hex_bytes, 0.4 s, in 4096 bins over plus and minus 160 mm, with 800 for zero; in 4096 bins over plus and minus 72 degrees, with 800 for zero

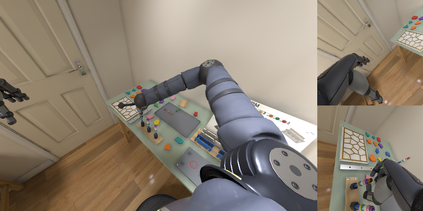R -117 524 476, 1 100 -1, -23 1 97, 12, tips 17 28 107, 17 66 108, 6 43 74, -10 42 65, -21 39 59. L -441 233 235, 0 100 0, 51 0 -86, 96, tips 15 12 123, 21 -106 124, 4 -106 125, -13 -107 122, -28 -104 102. Base. Head -31 43. Camera 672, 0 69 73, 100 0 0

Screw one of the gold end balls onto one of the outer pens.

81380B8077F67F8427DF98008008008008008008008008008017E98177FD7FF80D800800800800800800000800800800800800800800800800800800800800800800800800800800800
